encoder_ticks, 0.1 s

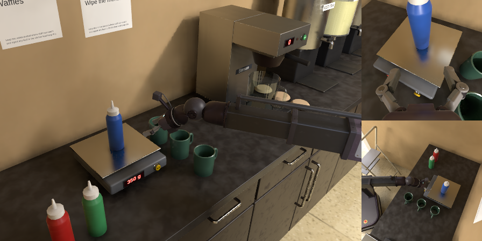R joints -74 127 164 0 -34 0, 303 897 178, 23 80 -56, 96 -28 0, 70. Torso joints 687. Camera -618 755 796, 85 3 -53, 5 -100 2
1203,127,164,2045,1661,2053,70,687

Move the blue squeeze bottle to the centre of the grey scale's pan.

done
